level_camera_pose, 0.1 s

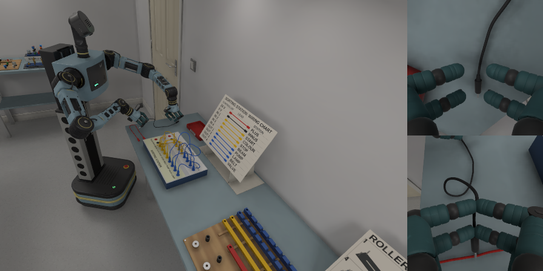R -310 796 1225, 68 67 28, 38 0 -92, 0, tips 19 -5 109, 19 7 109, -19 5 110, -19 -7 109. L -136 831 1326, 13 99 -8, -83 15 54, 22, tips 19 19 109, 19 -19 109, -19 -19 109, -19 18 109. Base. Camera 862, 5 58 81, 100 -9 0
R423699556568567528538500408000t500500500i500500500m500500500r500500500 L466708581513599492417515554022t500500500i500500500m500500500r500500500 B500500500

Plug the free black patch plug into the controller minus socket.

Rt500506495i500490492m500490491r500510493 L466712581506600497416507554022
